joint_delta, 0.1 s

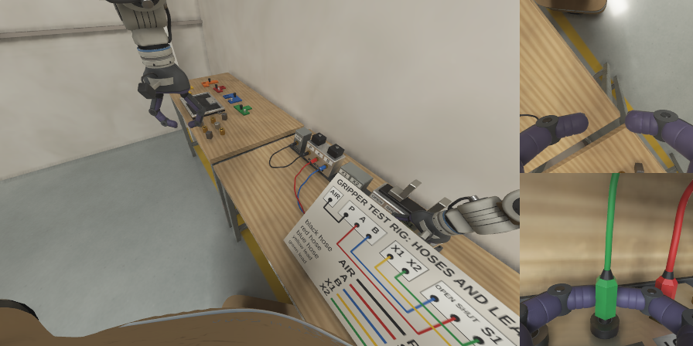R joints 65 65 -80 94 -60 -7 74, 408 -391 898, 23 20 -95, 73 62 30, 9, tips 0 -13 128, 0 12 129. L joints 137 12 -141 71 -72 54 53, 461 272 1202, 0 0 -100, -12 99 0, 28, tips 0 23 130, 0 -22 131. Torso joints 585. Base. Camera 96 12 1454, 68 11 -73, 15 -99 0

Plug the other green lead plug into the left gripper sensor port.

R503497500480499508487491t500517488i500473480 L499498499498500501499499t500500500i500500500
